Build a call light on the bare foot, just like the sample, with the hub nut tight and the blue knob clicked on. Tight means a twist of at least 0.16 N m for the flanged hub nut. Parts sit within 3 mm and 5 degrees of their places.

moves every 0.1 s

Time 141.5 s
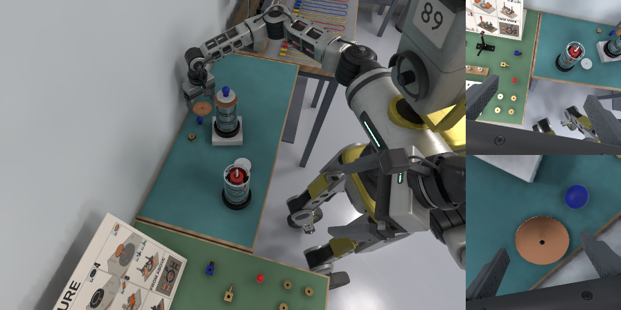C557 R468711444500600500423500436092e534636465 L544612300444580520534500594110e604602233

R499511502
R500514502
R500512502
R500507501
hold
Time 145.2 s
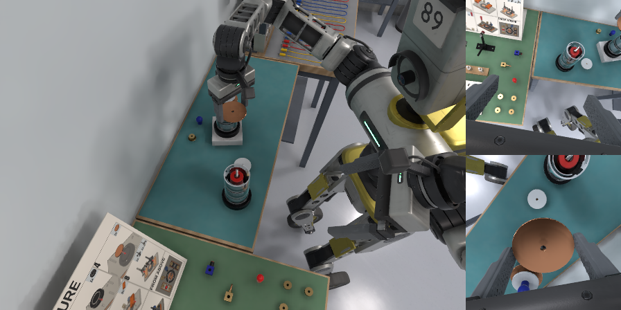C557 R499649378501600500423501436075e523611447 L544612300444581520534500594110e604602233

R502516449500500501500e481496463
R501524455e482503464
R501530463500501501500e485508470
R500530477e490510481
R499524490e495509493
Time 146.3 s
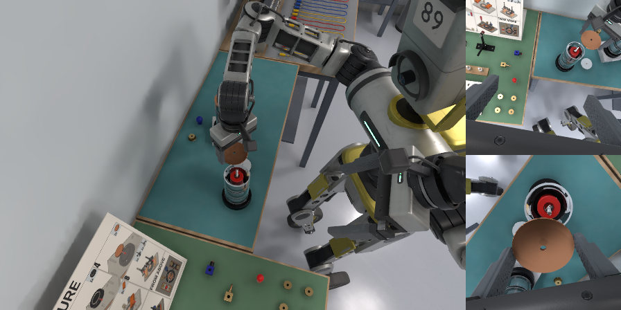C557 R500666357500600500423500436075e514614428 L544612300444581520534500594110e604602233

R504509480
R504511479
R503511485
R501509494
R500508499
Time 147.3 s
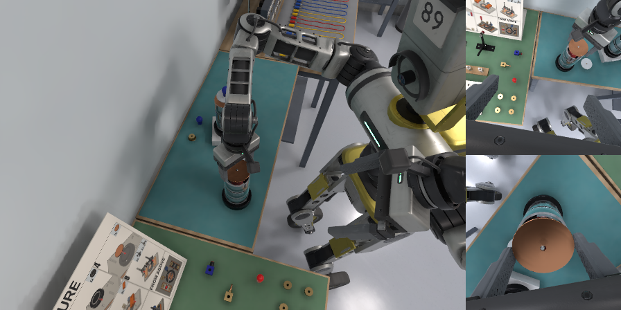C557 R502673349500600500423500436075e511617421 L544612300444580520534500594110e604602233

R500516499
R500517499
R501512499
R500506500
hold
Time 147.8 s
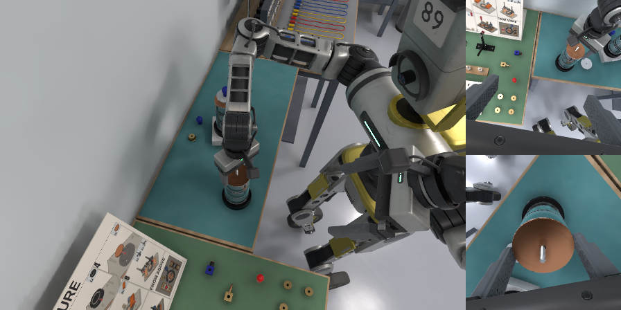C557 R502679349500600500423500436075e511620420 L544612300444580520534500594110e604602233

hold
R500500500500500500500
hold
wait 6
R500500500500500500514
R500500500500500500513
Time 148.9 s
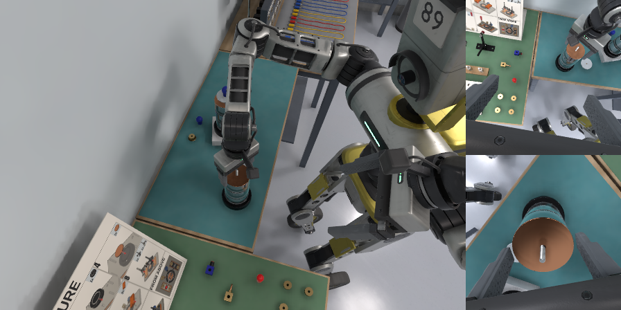C557 R502679349501600500423501436089e511620420 L544612300444580520534500594110e604602233

hold
hold
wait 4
R500490500
R500480501
R498471503
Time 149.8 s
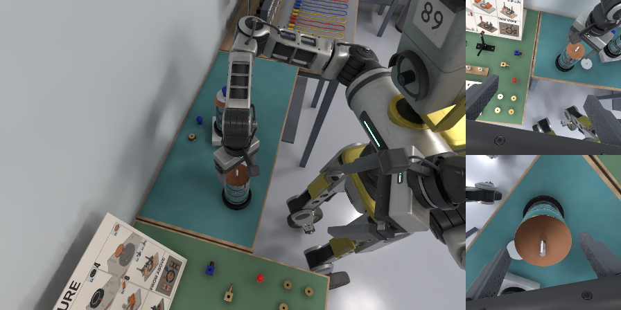C557 R502675349500600500423501436088e511618420 L544612300444580520534500594110e604602233

R494469506
R486477515499501500500
R479490523498502499500
R475500528497505498500
R474505529496509497492
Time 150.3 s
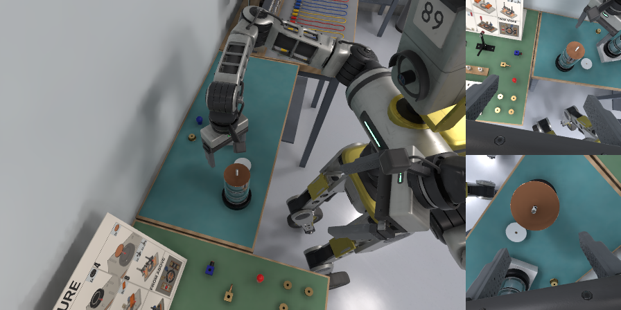C557 R494666358502600497420500439088e513616429 L544612300444580520534500594110e604602233

R475507529496513497500
R476508529495515497484
R476509529495516497500
R477511529495516498490
R479513529495516499500e509506520
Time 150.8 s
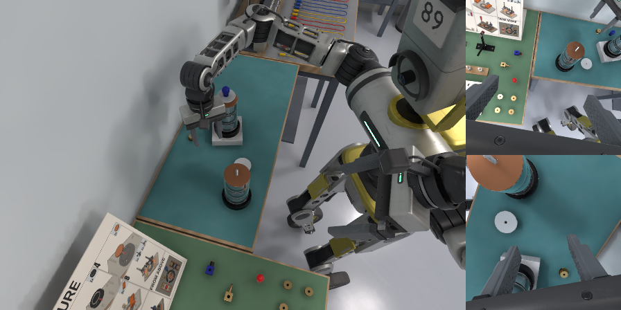C557 R480670374505599487407500463060e517622441 L544612300444580520534500594110e604602233

R480515529495516499490
R480517528494516499500
R481519528494516499493
R481520528494516499500
R481521528495516500500
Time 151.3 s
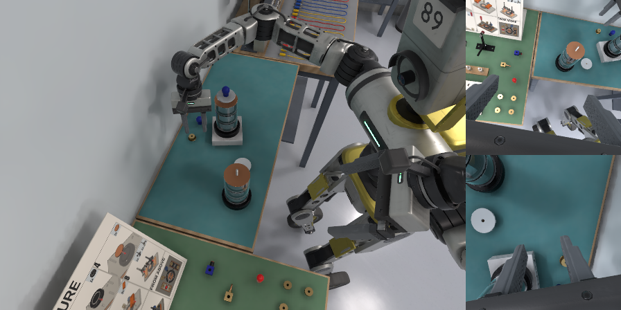C557 R469680389502597475400500493043e522628451 L544612300444580520534500594110e604602233

R484524527495516501500
R487526526494515501500
R489528525494515501500
R490529522495514501500
R492533518497510501500
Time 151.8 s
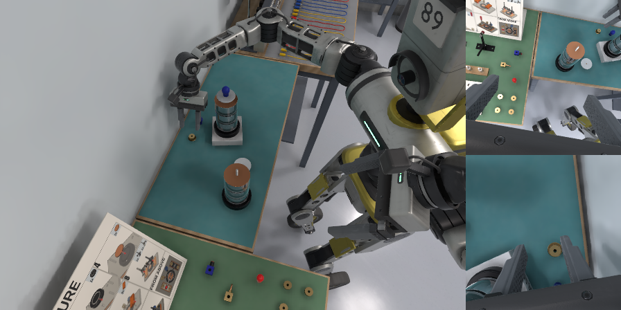C557 R462695403493594466402500521043e527635458 L544612300444580520534500594110e604602233

R495535513498507501500
R498531507
R499524502
R500513499
R500504500
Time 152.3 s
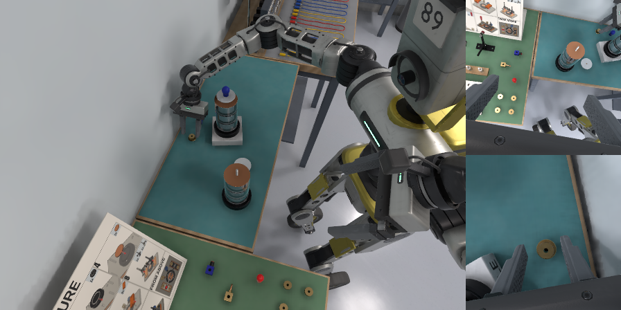C557 R460709406490593464404500527043e528640458 L544612300444580520534500594110e604602233

hold
R500500500499500500500
hold
hold
R501505502
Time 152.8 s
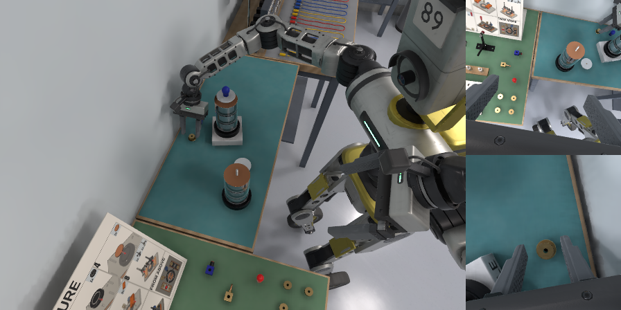C557 R460709406490593464404500527043e528640458 L544612300444580520534500594110e604602233

R501511503
R500513503
R500511501
hold
R500502500
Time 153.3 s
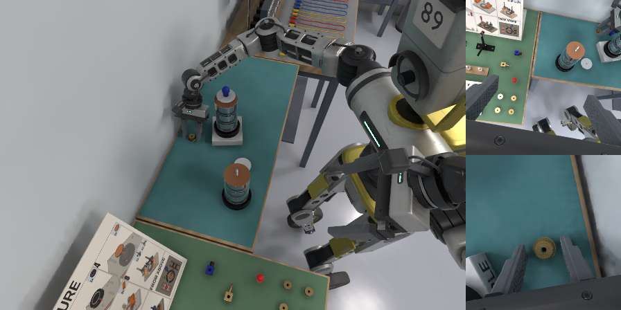C557 R460714408490593464404500527043e528642458 L544612300444580520534500594110e604602233

R500500500500500500466
hold
hold
hold
hold
hold
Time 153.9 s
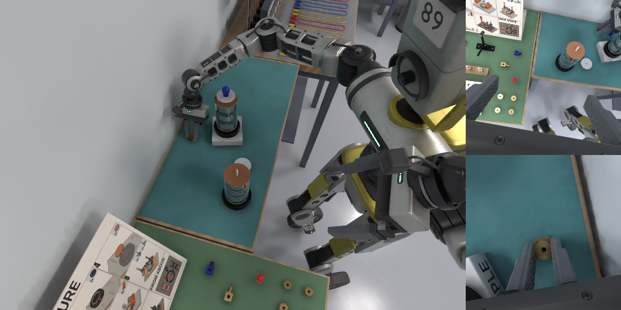C557 R461714408490593464404500527020e528642458 L544612300444580520534500594110e604602233

R498491495
R496481489e495491496
R496471479501496500500e490486491
R497466472502490500500
R502466470502481500500
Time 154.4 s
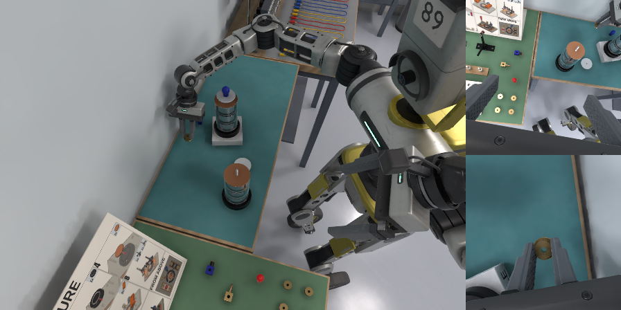C557 R459703399492593464402500521020e524638455 L544612300444581520534500594110e604602233

R508469472501473499500
R513473475501469500500
R515476477502468500500
R518477477501469500500
R519479476501469500500
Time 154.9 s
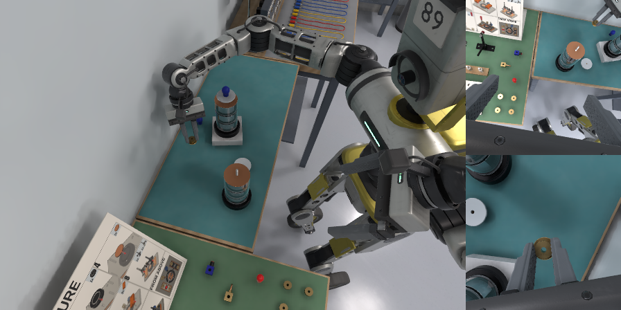C557 R466688386511594468406500466020e518633446 L544612300444581520534500594110e604602233

R521479475500469500500
R523479474500469499500
R525479473500469499500
R527480472499469499500e490489477
R528480472499469498500
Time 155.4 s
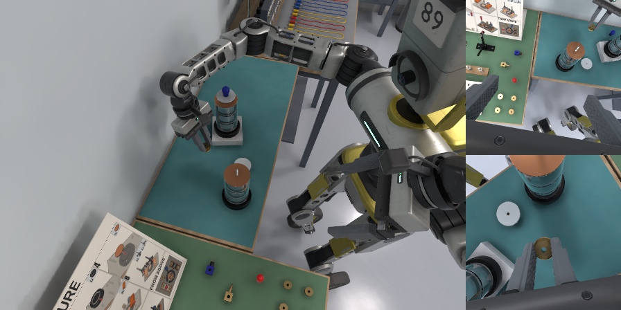C557 R481676370529594482446500416020e513628435 L544612300444581520534500594110e604602233

R529482471499469498500
R530483469499473498500
R530485469500478498500
R525488474500487499500
R518492480500495499500
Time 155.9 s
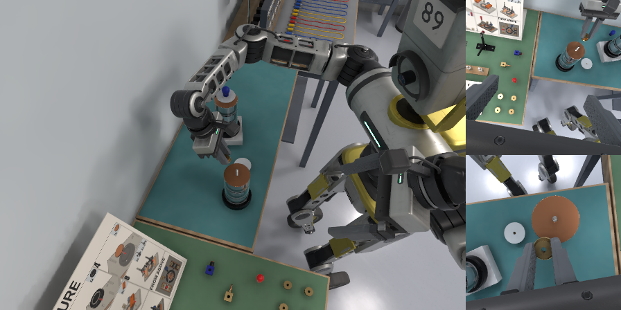C557 R496668355537593494483501401020e510625422 L544612300444580520534500594110e604602233

R510496489
hold
hold
hold
R507500495
R514500489
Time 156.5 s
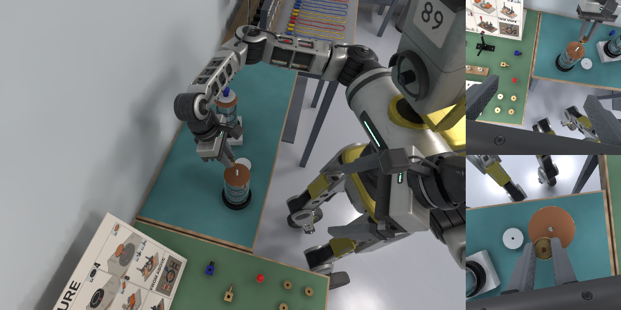C557 R499667352537593494483501402020e510624420 L544612300444581520534500594110e604602233

R514503489
R509507492
R504509496
R501508499
hold
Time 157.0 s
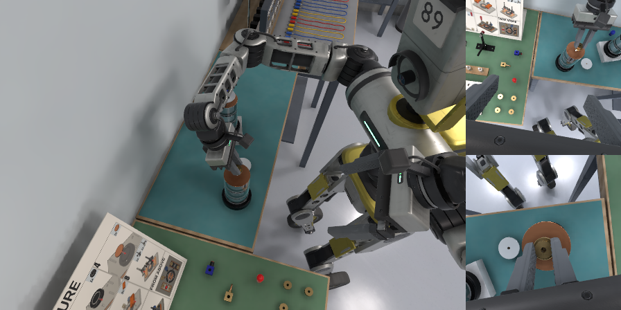C557 R503670349537593494483501401020e509626419 L544612300444581520534500594110e604602233

hold
R500500500
hold
R500501500
R500506500e501499503
R500512500
R500511501
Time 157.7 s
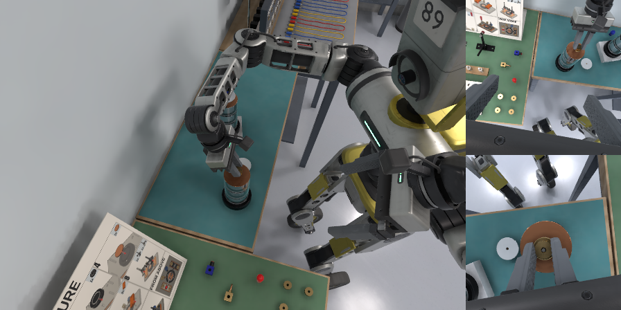C557 R503673349537593494483501401020e509626419 L544612300444580520534500594110e604602233

R500509500
R500504500
hold
hold
R501501500500500500516
hold
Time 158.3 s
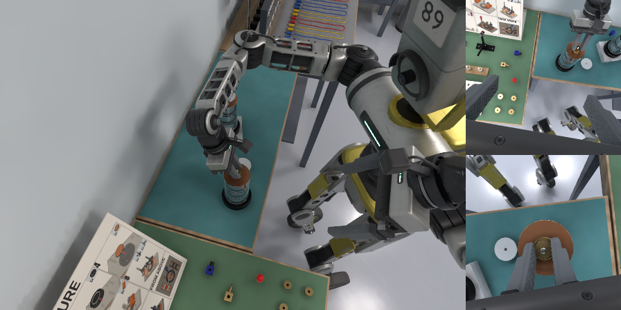C557 R503676349537593494483501401020e509627419 L544612300444581520534500594110e604602232

hold
hold
R499500500500500502500
R499500500500500504500
R500500500501500507500
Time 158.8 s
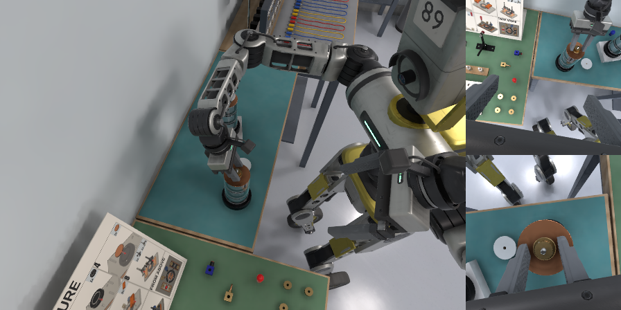C557 R503676349535594494483500401036e509627420 L544612300444580520534500594110e604602232

R499500500502500511500
R499500499503500514500
R499500499503500515500
R498500500502500514500
R498500500502500513500
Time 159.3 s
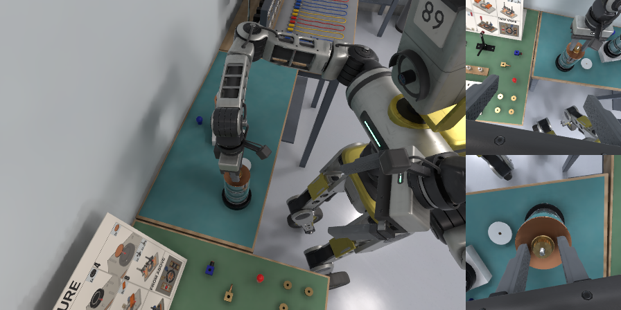C557 R502676349508600498483500402036e510622421 L544612300444580520534500594110e604602232

R499501500502500510500
R500502500501500506500
R500502500500500503500
hold
hold
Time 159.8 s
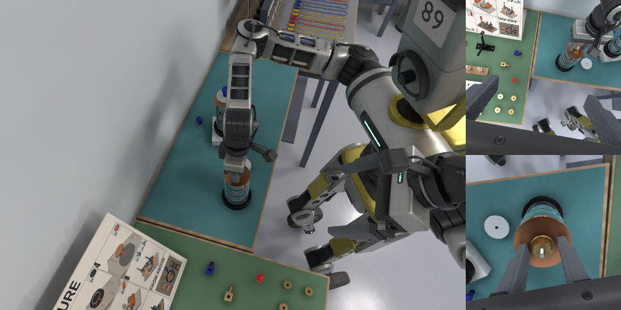C557 R502677349500600500483500402036e510621421 L544612300444581520534500594110e604602232

R500500500500500500464
hold
hold
hold
hold
hold
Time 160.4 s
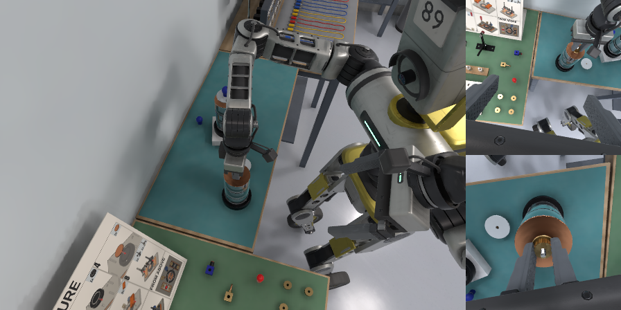C557 R502677349500600500483500402020e510621421 L544612300444580520534500594110e604602233

R500500499500521500500
R500500499500543500500
R500500499500552500500e501493498
R500500499500552500500
R500500499500552500500
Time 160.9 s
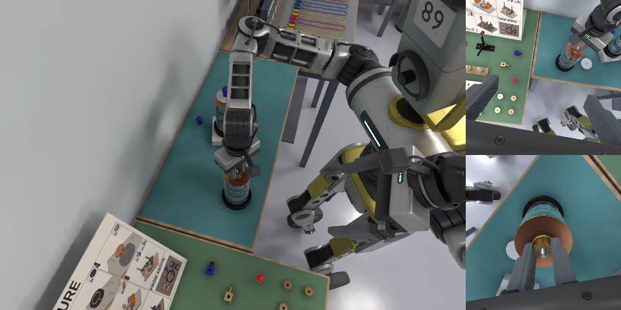C557 R502677349500600500423500436020e511619420 L544612300444580520534500594110e604602233

R500500499500552500500
R500500499500552500500e501494498
R500500499500552500500
R500500499500552500500
R500500499499552500500e502492499
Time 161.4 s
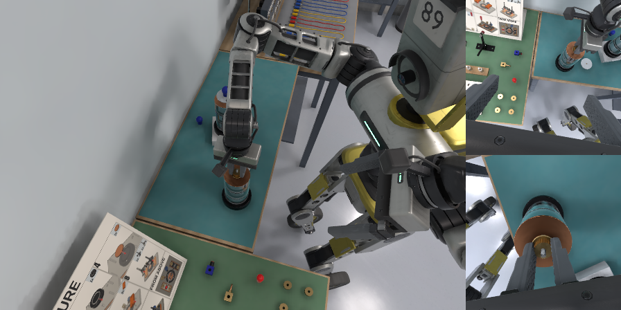C557 R502677349500600500407500537020e511616420 L544612300444580520534500594110e604602233

R499500499499552500500
R499500499500552500500
R499500499500552500500
R499500499500552500500
R499500499500552500500
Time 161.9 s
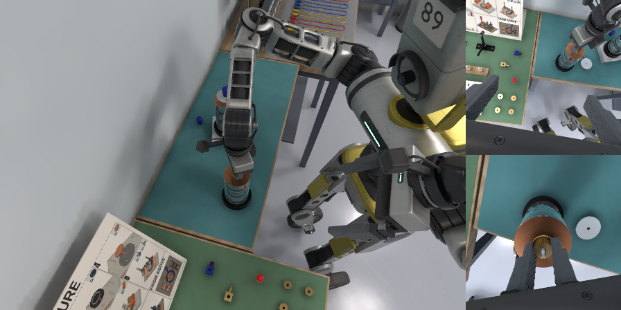C557 R502677349500600500479500598020e512612420 L544612300444580520534500594110e604602233

R499500499500552500500e503490499
R499500499500552500500
R499500499500552500500
R499500499500552500500
R499500499500551501500
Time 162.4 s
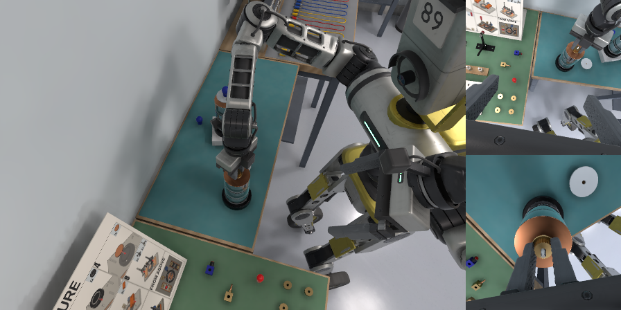C557 R502677349500600500569500573020e513608419 L544612300444580520534500594110e604602233

R499500499500551501500
R499500499500548500500
R499500499500531500500
hold
hold
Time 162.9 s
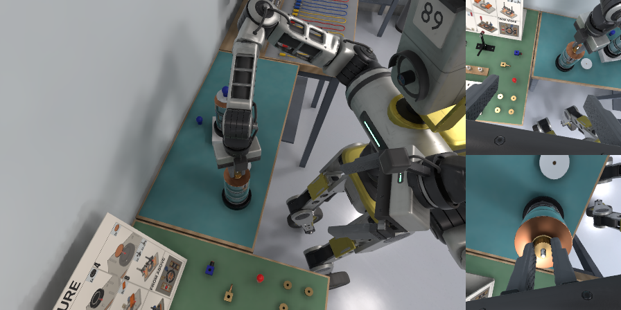C557 R502677349500600500597500525020e514605418 L544612300444580520534500594110e604602233

R500500499499500500500
hold
hold
R499500499500500500515
R499500499500500500511
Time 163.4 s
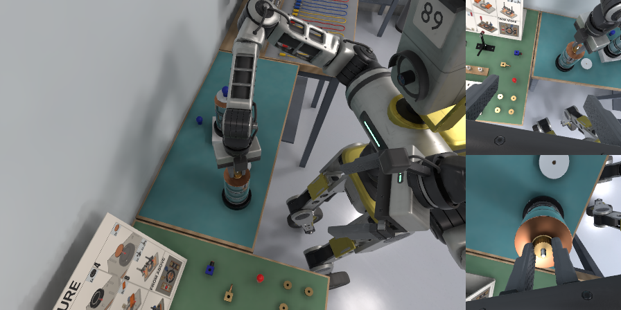C557 R502677349500600500597500524035e514605418 L544612300444580520534500594110e604602233

hold
hold
R500500501500496500500
R501500501500477500500
R501500500500457500500e498505502
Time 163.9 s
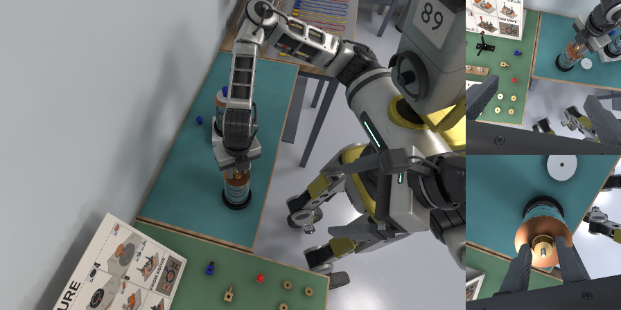C557 R502677349500600500589500546031e514606418 L544612300444580520534500594110e604602233

R501500500500447500500
R501500500500446500500
R500500501500446500500
R500500501500446500500
R500500500500446500500
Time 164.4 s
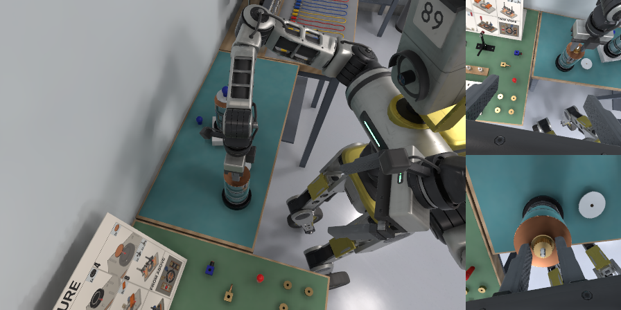C557 R502677349500600500508500600031e513611419 L544612300444580520534500594110e604602233

R500500500500446500500e499504501
R499500500500446500500
R500500500500446500500
R500500500500446500500
R500500500500446500500
